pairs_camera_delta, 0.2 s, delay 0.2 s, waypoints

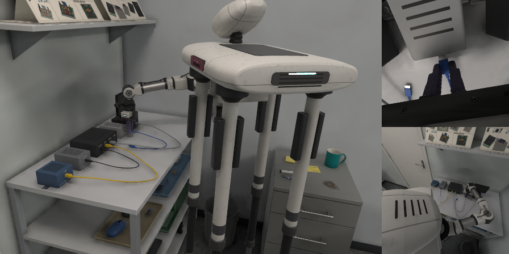R -341 18 1696, -4 93 37, 26 -35 90, 15. Base. Camera 686, 4 -93 -36

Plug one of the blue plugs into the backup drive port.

position x=-2 y=+0 z=+0 grip=-15 | base forward=+0 left=+0 turn_left=+0.0
